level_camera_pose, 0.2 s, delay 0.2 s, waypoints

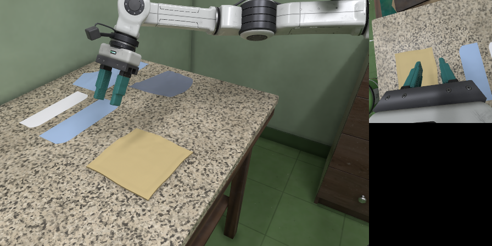R -182 371 637, -29 84 -46, -84 0 54, 44. Camera 1286, 1 57 82, 100 -2 0
R454593409471584454416500554044

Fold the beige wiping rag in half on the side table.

R454603409471584454416500554044
